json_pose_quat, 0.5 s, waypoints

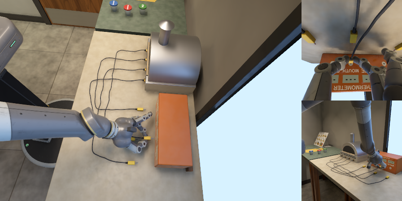R 705 -115 47, 65 14 -74, -16 99 4, 6, tips 0 -18 175, 30 95 176, 0 11 177, -30 103 174. Camera 699 -285 738, 1 46 -89, 99 15 9
{"arm": {"position": [0.705, -0.115, 0.047], "rotation": [0.354, -0.067, 0.931, 0.049], "gripper": 0.006, "thumb": [0.000, -0.018, 0.175], "index": [0.030, 0.095, 0.176], "middle": [0.000, 0.011, 0.177], "ring": [-0.030, 0.103, 0.174]}}

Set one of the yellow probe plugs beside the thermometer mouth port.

{"arm": {"position": [0.709, -0.113, 0.048], "rotation": [0.355, -0.067, 0.931, 0.049], "gripper": 0.000, "thumb": [0.000, -0.013, 0.173], "index": [0.030, 0.096, 0.176], "middle": [0.000, 0.003, 0.173], "ring": [-0.030, 0.108, 0.170]}}
